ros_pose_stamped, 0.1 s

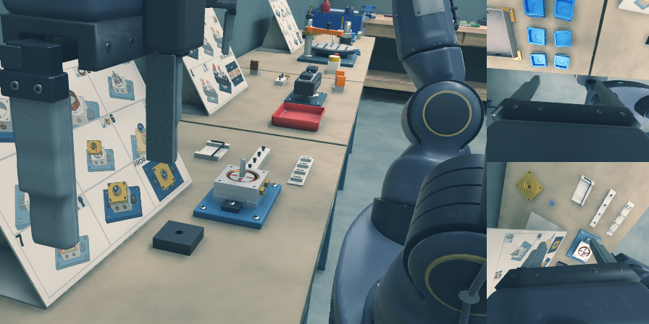R 490 -250 261, 6 -6 -100, -85 -52 -3, 86. L 303 385 283, 0 0 -100, 0 -100 0, 110. Base. Camera 167 624 402, 23 -90 -36, -96 -27 7
right_pose: {position: {x: 0.4902, y: -0.2496, z: 0.2613}, orientation: {x: 0.871, y: -0.489, z: 0.042, w: 0.009}}
right_gripper: {position: 0.0860}
left_pose: {position: {x: 0.3029, y: 0.3851, z: 0.2835}, orientation: {x: 1.000, y: 0.000, z: -0.001, w: 0.000}}
left_gripper: {position: 0.1100}
base: {forward: 0.0000, left: 0.0000, turn_left: 0.000}

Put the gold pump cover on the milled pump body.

right_pose: {position: {x: 0.5091, y: -0.2604, z: 0.2319}, orientation: {x: 0.880, y: -0.473, z: 0.045, w: 0.010}}
right_gripper: {position: 0.0959}
left_pose: {position: {x: 0.3031, y: 0.3852, z: 0.2833}, orientation: {x: 1.000, y: 0.000, z: -0.001, w: 0.000}}
base: {forward: 0.0002, left: 0.0002, turn_left: 0.000}
